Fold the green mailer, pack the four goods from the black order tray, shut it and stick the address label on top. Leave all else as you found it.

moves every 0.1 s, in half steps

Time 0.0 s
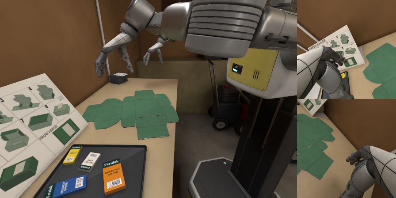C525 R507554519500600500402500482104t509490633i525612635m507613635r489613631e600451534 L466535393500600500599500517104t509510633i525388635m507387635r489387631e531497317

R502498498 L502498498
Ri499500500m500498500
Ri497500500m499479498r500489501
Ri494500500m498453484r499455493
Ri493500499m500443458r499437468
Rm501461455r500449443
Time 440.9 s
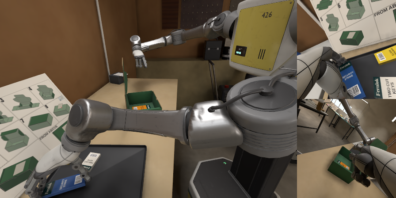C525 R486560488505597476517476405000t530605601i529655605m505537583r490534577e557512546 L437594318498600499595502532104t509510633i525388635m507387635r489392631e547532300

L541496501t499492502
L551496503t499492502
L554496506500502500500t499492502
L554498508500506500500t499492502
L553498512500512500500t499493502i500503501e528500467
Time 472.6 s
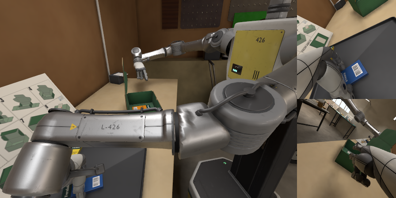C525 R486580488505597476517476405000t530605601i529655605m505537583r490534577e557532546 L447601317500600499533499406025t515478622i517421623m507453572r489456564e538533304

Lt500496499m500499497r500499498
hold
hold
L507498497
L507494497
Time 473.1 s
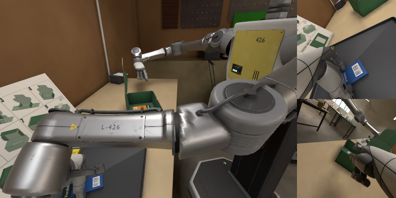C525 R486580488505597476517476405000t530605601i529655605m505537583r490534577e557532546 L447601317500600499533499406026t515478622i517421623m507452570r489455562e538533303

L506490499
L506486499
L506484499
L506484499
L504488501500500500500
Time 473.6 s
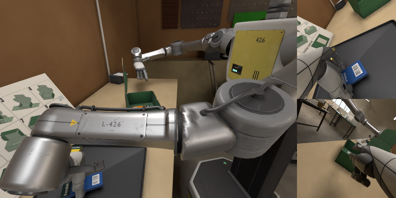C525 R486580488505597476517476405000t530605601i529655605m505537583r490534577e557532546 L448598317500600499533499406026t515478622i517421623m507452570r489455562e539533301

hold
hold
hold
L521490509
L537484517500502500500
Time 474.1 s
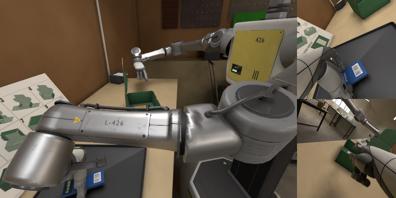C525 R486580488505597476517476405000t530605601i529655605m505537583r490534577e557532546 L450597319501600498533498406026t515479622i517421623m507452570r489455562e540533299

L551480522500502500500
L559480532500502498500
L564482543500504498500e538498451
L567484550
L566486554502504500500
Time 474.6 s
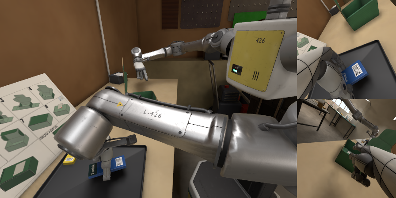C525 R486580488505597476517476405000t530605601i529655605m505537583r490534577e557532546 L464593328501600497531497405026t515479622i517421623m507452570r489455562e552533282

L566488554502506500500
L564488551502506498500
L560486550502504498500
L555480555502504498500e508490492
L552476561502506498500
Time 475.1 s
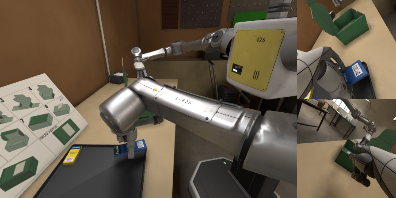C525 R486579488505597476517476405000t530605601i529655605m505537583r490534577e557532546 L481589345501600498526498403026t515479622i517421623m507452570r489455562e559532276

L549472564502508498500
L549472566500508498500
L547468566500506500500
L545470563502506500500
L537472566502506500500
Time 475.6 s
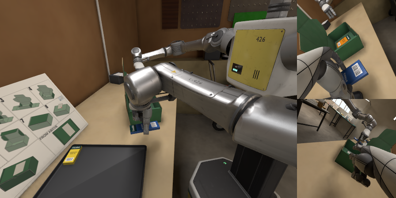C525 R486580488505597476517476405000t530605601i529655605m505537583r490534577e557532546 L493581363500600498520498402026t515479622i517421623m507452570r489455562e557530277

L525476569
L514478575500504498500
L505480579e454494549
L497484579502502500500
L495488577
